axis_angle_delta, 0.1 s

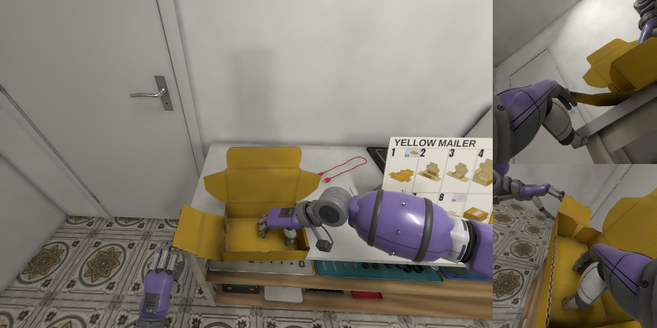R 448 -60 777, -2 2 -100, 32 95 1, 57, tips 15 11 124, 21 83 126, 4 83 125, -12 83 122. L 375 210 778, 93 0 -36, -36 0 -93, 61, tips 15 -8 124, 21 -85 125, 4 -85 125, -12 -86 122. Base. Camera 170 6 1314, 75 6 -66, 8 -100 0

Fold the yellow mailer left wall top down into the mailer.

right position: -0.2 -0.2 -1.1; rotation: -0.57 0.81 0.10 1.1; gripper: 6.5; thumb: 0.0 -0.3 0.0; index: 0.0 0.0 0.0; middle: 0.0 1.2 0.2; ring: 0.0 0.0 0.0
left position: 0.0 -1.5 2.7; rotation: -0.02 0.91 0.42 5.3; gripper: 6.2; thumb: 0.0 0.0 0.0; index: 0.0 -0.1 0.0; middle: 0.0 0.0 0.0; ring: 0.0 0.0 0.0
